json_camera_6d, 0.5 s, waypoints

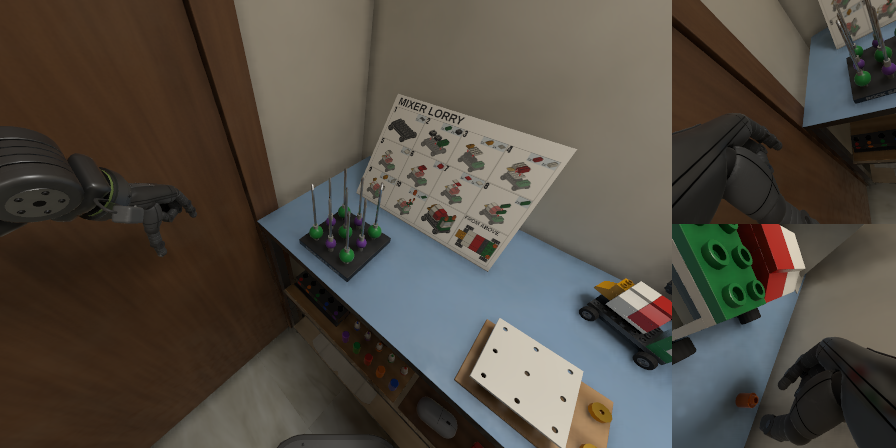R 690 146 505, 34 47 81, -55 -59 58, 17, tips 13 18 105, 13 60 105, 5 36 62, -8 34 56, -18 33 50. L -269 10 437, 0 70 71, -18 70 -69, 52, tips 12 5 104, 12 -84 105, 5 -36 62, -8 -34 56, -18 -33 50. Base. Head 0 46. Camera 522, 0 -70 -72
{"right": {"position": [0.690, 0.146, 0.505], "rotation": [-0.758, 0.650, -0.059, -0.555, -0.594, 0.583], "gripper": 0.017, "thumb": [0.013, 0.018, 0.105], "index": [0.013, 0.060, 0.105], "middle": [0.005, 0.036, 0.062], "ring": [-0.008, 0.034, 0.056], "little": [-0.018, 0.033, 0.050]}, "left": {"position": [-0.269, 0.010, 0.437], "rotation": [0.985, 0.124, -0.124, -0.175, 0.703, -0.689], "gripper": 0.052, "thumb": [0.012, 0.005, 0.104], "index": [0.012, -0.084, 0.105], "middle": [0.005, -0.036, 0.062], "ring": [-0.008, -0.034, 0.056], "little": [-0.018, -0.033, 0.050]}, "base": [0.000, 0.000, 0.000], "head": [-0.001, 0.799]}

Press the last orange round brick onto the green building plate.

{"right": {"position": [0.689, 0.171, 0.533], "rotation": [-0.754, 0.653, -0.066, -0.562, -0.591, 0.579], "gripper": 0.017, "thumb": [0.013, 0.018, 0.105], "index": [0.013, 0.060, 0.105], "middle": [0.005, 0.036, 0.061], "ring": [-0.008, 0.034, 0.055], "little": [-0.018, 0.033, 0.049]}, "left": {"position": [-0.269, 0.010, 0.438], "rotation": [0.985, 0.124, -0.124, -0.175, 0.703, -0.689], "gripper": 0.053, "thumb": [0.012, 0.005, 0.104], "index": [0.012, -0.085, 0.105], "middle": [0.005, -0.036, 0.062], "ring": [-0.008, -0.034, 0.056], "little": [-0.018, -0.033, 0.050]}, "base": [0.000, 0.000, 0.000], "head": [-0.002, 0.799]}
